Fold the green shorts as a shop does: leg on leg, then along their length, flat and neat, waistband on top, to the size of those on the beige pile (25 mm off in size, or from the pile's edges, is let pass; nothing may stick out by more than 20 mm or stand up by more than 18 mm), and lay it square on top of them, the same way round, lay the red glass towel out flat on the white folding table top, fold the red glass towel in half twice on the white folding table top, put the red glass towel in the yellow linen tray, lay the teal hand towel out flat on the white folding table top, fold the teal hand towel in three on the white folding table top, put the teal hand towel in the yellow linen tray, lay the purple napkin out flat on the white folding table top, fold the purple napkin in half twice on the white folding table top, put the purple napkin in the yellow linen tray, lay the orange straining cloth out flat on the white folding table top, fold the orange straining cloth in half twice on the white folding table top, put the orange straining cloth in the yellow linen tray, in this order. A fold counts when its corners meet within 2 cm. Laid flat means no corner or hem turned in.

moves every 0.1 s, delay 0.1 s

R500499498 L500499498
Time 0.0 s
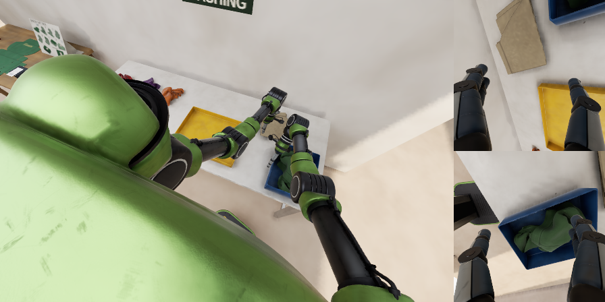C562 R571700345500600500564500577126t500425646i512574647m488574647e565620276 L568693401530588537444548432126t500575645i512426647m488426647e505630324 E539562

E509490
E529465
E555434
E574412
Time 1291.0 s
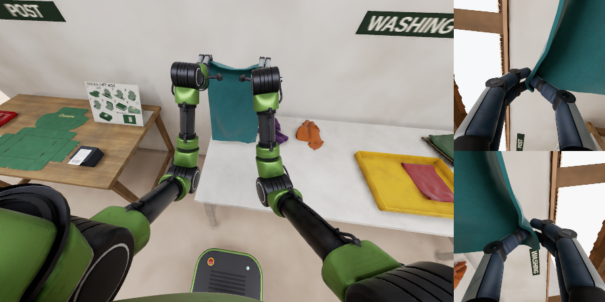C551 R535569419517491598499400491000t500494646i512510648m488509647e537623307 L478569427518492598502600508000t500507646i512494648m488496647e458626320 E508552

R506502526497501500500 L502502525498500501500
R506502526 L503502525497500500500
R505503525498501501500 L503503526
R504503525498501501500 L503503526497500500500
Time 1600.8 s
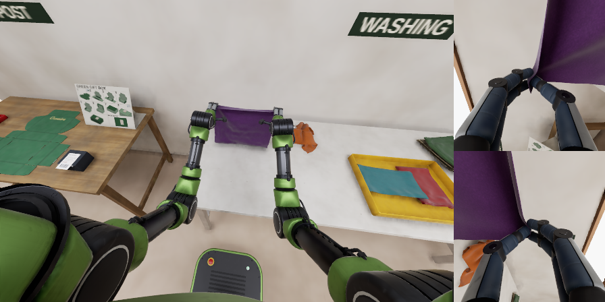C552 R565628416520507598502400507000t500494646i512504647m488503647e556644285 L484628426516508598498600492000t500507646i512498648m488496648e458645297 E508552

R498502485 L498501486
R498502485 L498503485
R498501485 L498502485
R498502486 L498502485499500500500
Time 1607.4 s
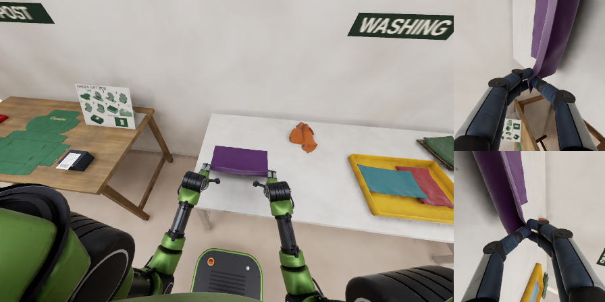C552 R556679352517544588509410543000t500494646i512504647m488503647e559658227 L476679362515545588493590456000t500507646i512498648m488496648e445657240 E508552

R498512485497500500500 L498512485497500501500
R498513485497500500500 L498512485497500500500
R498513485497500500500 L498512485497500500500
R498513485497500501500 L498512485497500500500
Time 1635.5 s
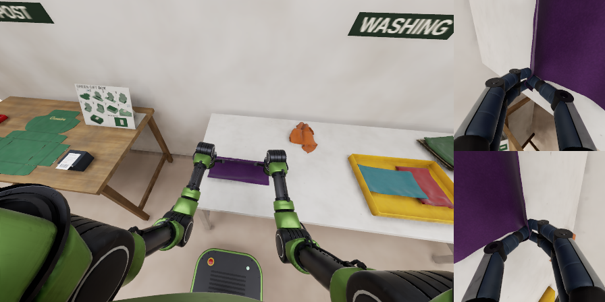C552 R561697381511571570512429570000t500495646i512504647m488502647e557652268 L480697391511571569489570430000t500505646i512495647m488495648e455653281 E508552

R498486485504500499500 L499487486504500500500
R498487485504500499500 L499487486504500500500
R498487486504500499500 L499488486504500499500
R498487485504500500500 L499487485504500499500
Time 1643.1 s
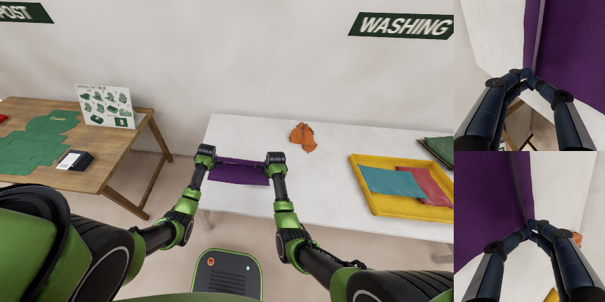C552 R561702380511574567512432573000t500495646i512504647m488502647e557653268 L481703391511574566488567427000t500505646i512495647m488496648e456653282 E508552

hold
hold
hold
hold
R501501501499500500500 L500500501499500500500
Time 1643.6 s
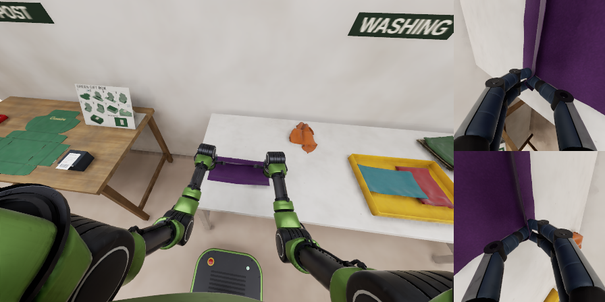C552 R561703380511574567512432573000t500495646i512504647m488502647e557652269 L481703391511574566488567427000t500505646i512495647m488496648e456653282 E508552

R501502502 L500501502
R501503504498500500500 L500503504498500501500
R501504506498500500500 L501505505498500501500
R501504507498500500500 L501505507498500501500
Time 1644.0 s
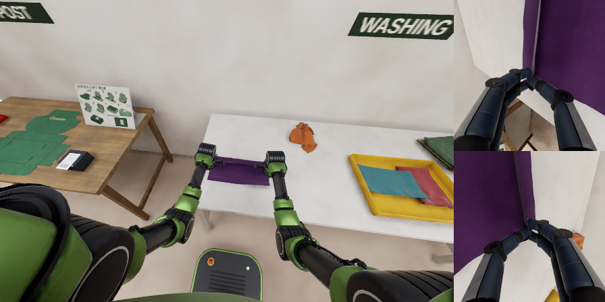C552 R561704381511575565512434574000t500495646i512504647m488502647e557652270 L481704392510575565487566426000t500505646i512495647m488496648e456652284 E508552

R501505506498500500500 L501505507498500500500
R500505506498500501500 L500505507498500500500
R500505506498500501500 L500505507498500500500
R501506506497500500500 L500506506497500500500
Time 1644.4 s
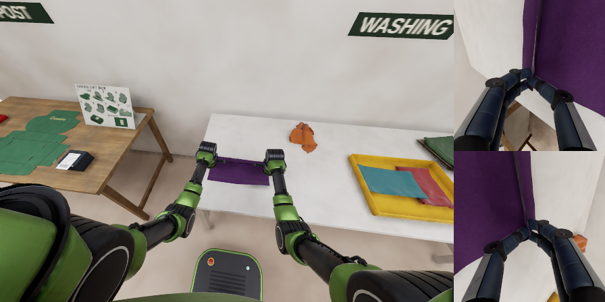C552 R561706383510577563513436576000t500495646i512504647m488502647e557650274 L481706395510577563487564424000t500505646i512495647m488496648e457650288 E508552

R501505506497500500500 L500506506
R501504506 L500504505498500500500
R500503504 L500503504
R500501502499500500500 L500502502499500501500
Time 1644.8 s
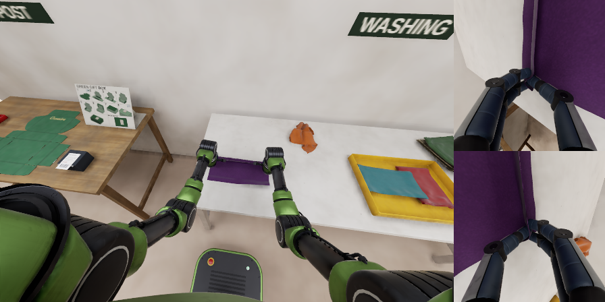C552 R561708386510579561513438577000t500495645i512504647m488502647e558648278 L481708397510579561487562422000t500505646i512495647m488496648e458648292 E508552

L500500500
hold
L500500499
R500500499
hold
R500499499 Lt500485492
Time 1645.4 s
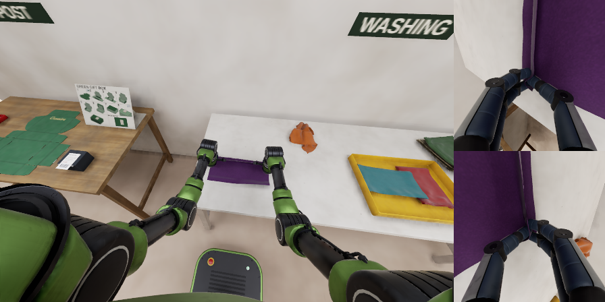C552 R561708386510579560513439578000t500495645i512504647m488502647e558647280 L481708397509579560487561422000t500504646i512495647m488496648e458648293 E508552

R501497501t500509495i500493496m500493496 L500498501t500491495i500507496m500509495
R501495504t500503498i500498498m500499498 L501496505t500497498i500503498m500504497
R502492508t500490500i500510499m500512499 L502493509t500510499i500492499m500491498
R502490510t500496500i500503499m500505499 L502491512t500503499i500499499m500498498
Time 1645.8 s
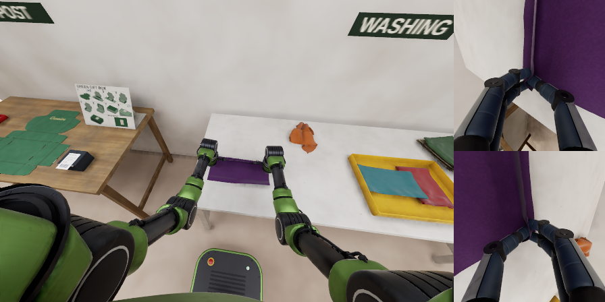C552 R562708387510579560513439578000t500495645i512505647m488503647e558647280 L481708398509579560487561422000t500505646i512494647m488495648e458647294 E508552

R502490510t500487501i500512500m500514500 L502490511t500512500i500490500m500490499
R501493507t500484500i500516500m500517500 L501492509t500516500i500485500m500484500
R500495504t500480500i500520500m500520500 Lt500521500i500479500m500479500
Ri500515500m500515500 L500496502
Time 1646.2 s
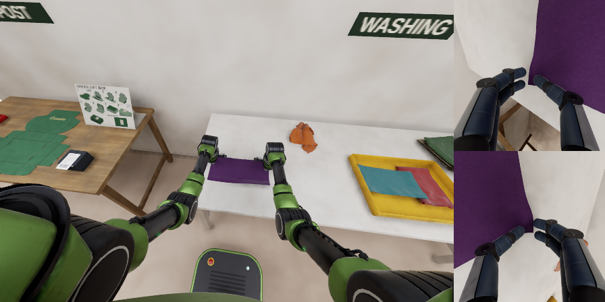C552 R562705390510579560513439578021t500480646i512518646m488518646e558645283 L482705402509579560487561422019t500519645i512483647m488483647e459645297 E508552

Lt500509500
L500499499
hold
R500499499 L500499499
R500496499501500500500 L500495498
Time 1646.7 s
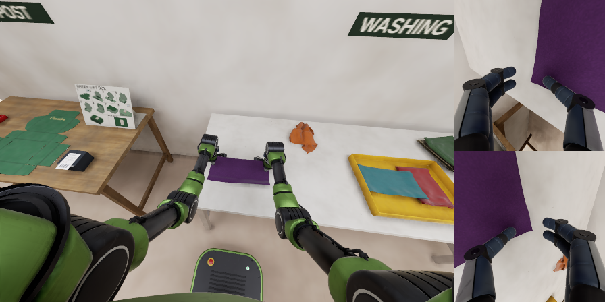C552 R562704391510579560513439578044t500469645i512530646m488530646e558645284 L482705403509579560487561422044t500531645i512470646m488470646e459645298 E508552

R500491498502500500500 L500491497501500499500
R500485496503500500500 L500485495502500499500
R499481494503500500500t500503500i500497500m500497500 L500481493503500499500t500497500i500503500m500503500
R499481490504500500500 L499480489504500499500
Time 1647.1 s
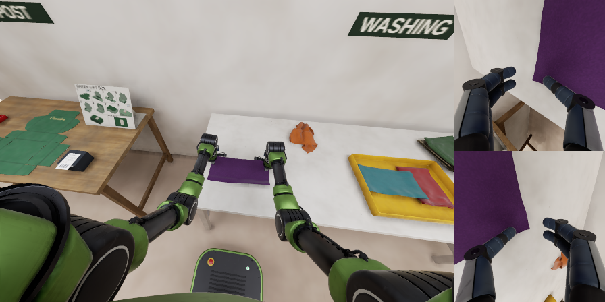C552 R562701390510578562513437577044t500469645i512530646m488530646e558646282 L482702402510578561487562423044t500531645i512470646m488470646e459646297 E508552

R498484486505500500500 L497483485505500499500
R498487482505500499500t500502500 L496486481505500499500t500498500
R498489480504500499500t500506498i500496499m500496499 L495489479505500499500t500494499i500504499m500504499
R499492478504500499500t500502500i500499500m500499500 L495492477504500499500t500496500i500505500m500504500
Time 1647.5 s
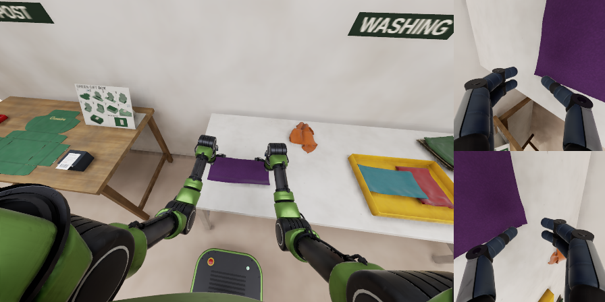C552 R562696386510574566512433573038t500472645i512527646m488527646e558649276 L481696397511575566488566426038t500528645i512473646m488473646e457649290 E508552

R500494478t500503500i500497500m500497500 L495495477503499499500i500503500m500503500
R500496477503500500500t500501501 L495496477503499499500t500499501
R500497477503500500500t500504501i500496501m500496501 L494496477503500500500t500496500i500504500m500504500
R499498476503500499500t500504500i500496500m500496500 L494497476503500500500t500496500
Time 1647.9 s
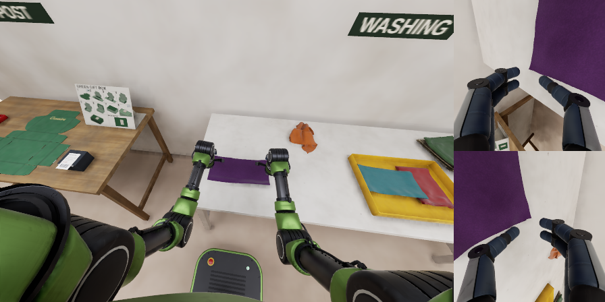C552 R562694378511572569512430571032t500475645i512524646m488524646e558653268 L479694389511572569489569429031t500524645i512476646m488476646e455653281 E508552

R499498477503500499500t500505500i500496500m500495500 L493498477t500496500i500504500m500504500
R499499481t500502500i500499500m500499500 L494499480502500499500t500499500i500501500m500500501
R500499485t500505498i500496499m500496499 L496499485t500495499i500503500m500503500
R500500491501500500500t500502500i500499500m500499500 Lt500499500i500502500m500502500
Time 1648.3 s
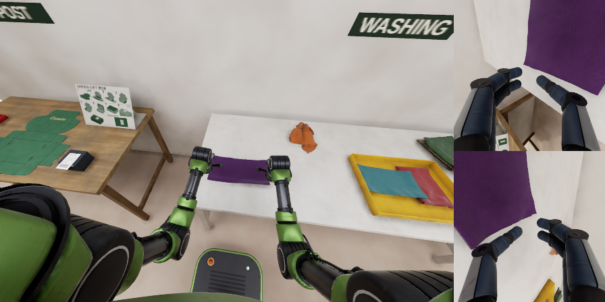C552 R561693371511569571511428568024t500480645i512521646m488521647e557655259 L477693382512570571489571431023t500520645i512480646m488479647e453656272 E508552

Rt500506498i500495499m500495499 L499500496t500496499m500503499
Rt500499500i500499500m500499500 Lt500501500i500499500m500501500
Rt500504499i500495499m500495499 Li500500501
Rt500497502i500500501m500501501 L500499499t500502501
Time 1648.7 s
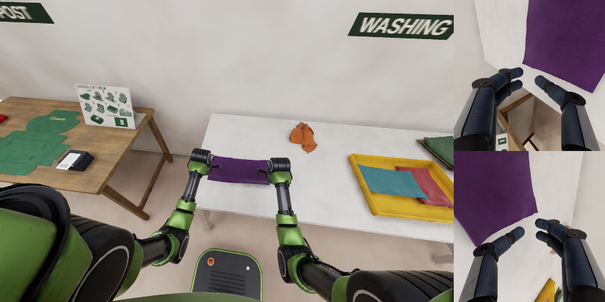C552 R561694370511569572512428568017t500483644i512517646m488517646e557656256 L477693381512570571489572431020t500518645i512481646m488482646e452656270 E508552

Li500501500
Rt500497501i500502501m500502501
R500499499
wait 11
R499499499 L502499502
R497499498500499500500 L504500505501501500500
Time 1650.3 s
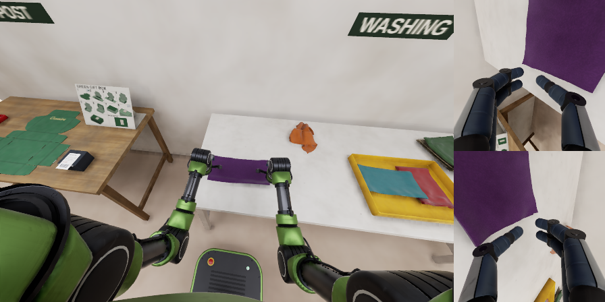C552 R561693370511569572512428568020t500481645i512518647m488518647e557656256 L477693381512570571489572431020t500520646i512482646m488482646e453656270 E508552

R494500497500498500500 L507500509
R491501496500497500500 L509501512500502501500
R490501496500497500500 L511501514500503501500
R490502497500497500500 L511502515500503500500
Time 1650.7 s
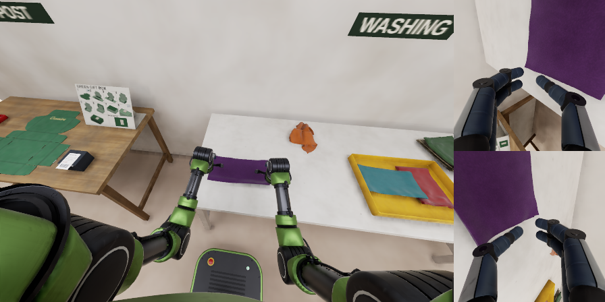C552 R559694369510569572510428568020t500481645i512518647m488518647e557656256 L479694384513570571488572431020t500520646i512482646m488482646e453656273 E508552

R490503497500497500500 L511503515500503500500
R490504496500497500500 L511504515500503500500
R490505496500496500500 L511505514500503500500
R490507496500496500500 L510506514501504500500
